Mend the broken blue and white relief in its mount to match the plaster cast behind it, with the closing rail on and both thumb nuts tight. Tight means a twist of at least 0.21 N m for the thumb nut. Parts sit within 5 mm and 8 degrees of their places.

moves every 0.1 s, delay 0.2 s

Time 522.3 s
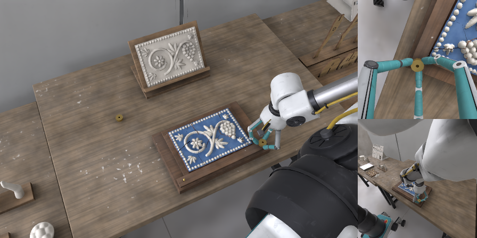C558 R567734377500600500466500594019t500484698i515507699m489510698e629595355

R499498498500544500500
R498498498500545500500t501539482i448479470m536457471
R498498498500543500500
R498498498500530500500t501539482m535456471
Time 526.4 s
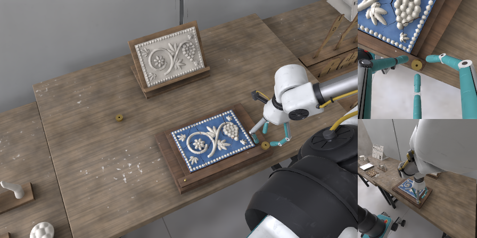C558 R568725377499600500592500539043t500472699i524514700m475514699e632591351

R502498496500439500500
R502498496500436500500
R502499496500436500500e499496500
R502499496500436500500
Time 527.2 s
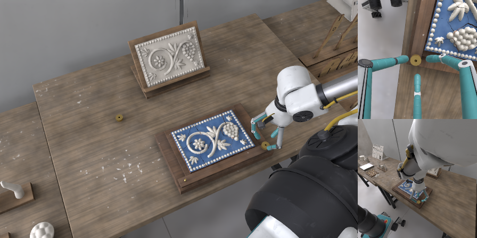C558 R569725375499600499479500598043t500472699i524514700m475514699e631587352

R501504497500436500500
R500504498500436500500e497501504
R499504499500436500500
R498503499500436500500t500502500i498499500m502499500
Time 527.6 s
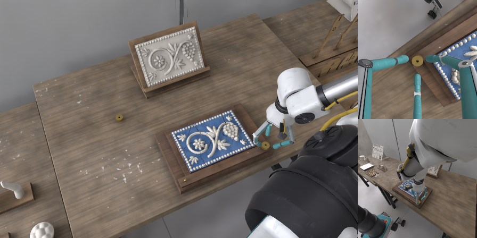C558 R569726374500600499417500555043t500472699i524514700m475514699e629586353

R499503498500436500500t500503499i495497498m504498499
R499504498500435500500t500508498i489494497m510494497
R500504498500435500500t500501500i499499500m501500500
R499504499500436500500t500504499i495497499m505497499
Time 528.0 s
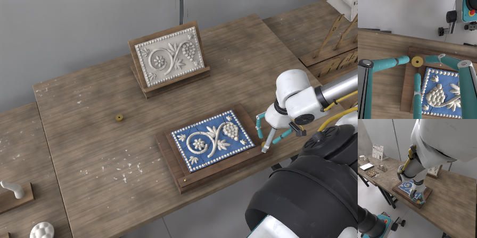C558 R569728374500600499402500482037t500474699i521512699m478513699e628586355

R500504499500436500500t500497502i506503502m496502502e497501504
R500504499500436500500t500498501
R500503499500436500500
R500503499500436500500
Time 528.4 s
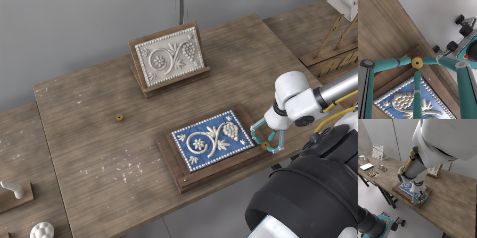C558 R570730374501600499442500419032t500476699i519511699m481511699e626586357

R499504499500436501500
R499504499500435501500
R499504498500435501500
R500503498501437500500e497501504
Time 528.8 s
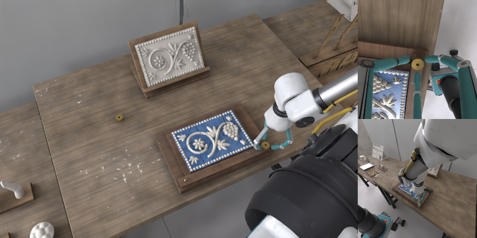C558 R570731374501600500515500401037t500475699i522512700m479512699e625586358

R500504499501447500500
R500504499501459500500
R500503499500475500500
hold
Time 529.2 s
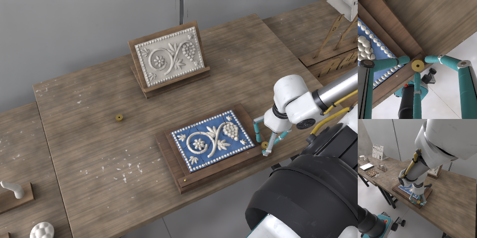C558 R570733375500600501575500434037t500475699i522512700m479512699e623586360

hold
hold
hold
R500498497t500501500i499500500
R500498496t500503500i497499500m502499500
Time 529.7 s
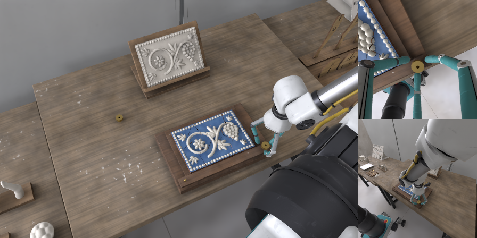C558 R570734375500600500585500447037t500475699i522512700m479512699e623587360

Rt500505500i495498500m504498500
Rt500505500i496497500
Rt500505500i496497500m504498500
Rt500501500i499499500m500499500
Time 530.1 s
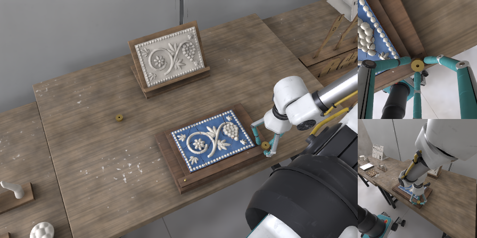C558 R570733374500600501585500447030t500479699i518511700m481511699e623586360

Rt500506498i492496497m507496498
Rt500509497i488493496m511494496
Rt500507498i491495497m508496497
Rt500508497i489494496m508495497
Rt500510497i487492495m510494496
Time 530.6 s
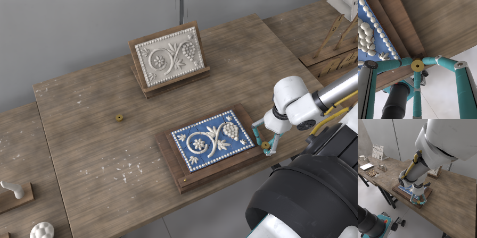C558 R570733374500600501585500447022t500482699i516509699m486508698e623586360

R500499498500503500500i486492495m511494496
R500498498500519500500
R500498498500538500500
R500498498500552500500m510493496
R500498498500554500500t500511497i484495495m511491496
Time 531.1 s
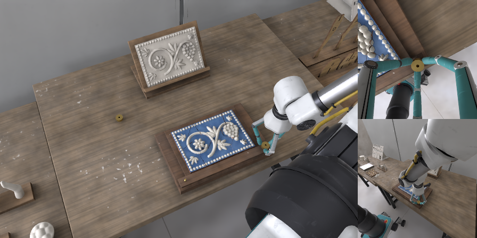C558 R570733374500600500578500438022t500482699i516508699m486509698e623587360

R499498497500539500500t500512496i482498494m511487495
R499499497500521500500t500513496i478500494m511483494
Rt500515495i475501492m510480493
Ri477498492m507479494
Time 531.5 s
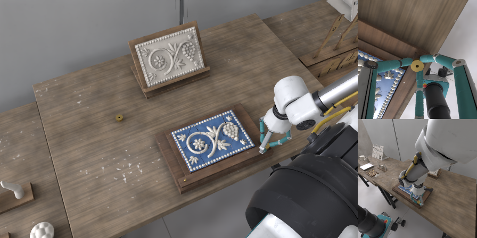C558 R570733374500600500534500406021t500482699i517504699m490513698e624587359

hold
Rt500512497i484496495m508489496
Rt500504499i494499499m502495499
Rt500499500i501500500m499500500
Rt500499500i501501500m498500500
Rt500498500i501501500m498501500
Rt500498500i501502500m498501500
Rt500497500i502502500m497501500
hold
